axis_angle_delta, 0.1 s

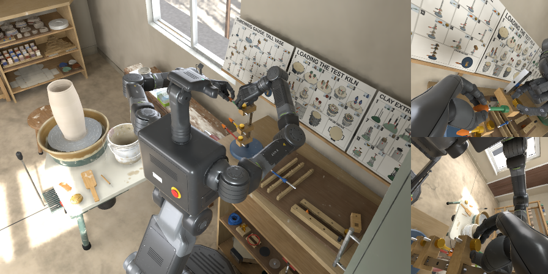R 474 107 314, 20 41 -89, -90 44 0, 21, tips 15 29 124, 24 65 125, 6 63 126, -10 41 66, -21 39 59. L 501 219 284, -24 -91 -34, -97 26 0, 8, tips 15 -35 125, 23 -58 125, 6 -59 126, -10 -43 56, -22 -42 51. Base. Camera -604 -685 1315, 53 51 -67, 69 -72 0

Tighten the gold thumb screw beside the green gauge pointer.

right position: 0.1 -0.1 0.0; rotation: -0.06 -0.03 -1.00 4.6; gripper: 0.5; thumb: 0.1 0.6 -0.2; index: -0.1 -0.3 -0.1; middle: 0.0 -0.2 -0.2; ring: 0.0 0.0 -0.3; little: 0.0 0.0 -0.2
left position: 0.0 0.0 0.0; gripper: 0.0; thumb: 0.0 -0.9 -0.3; index: -0.1 0.3 -0.1; middle: 0.0 0.6 -0.3; ring: 0.0 0.0 0.0; little: 0.0 0.0 0.0
base: 0.0 0.0 0.0
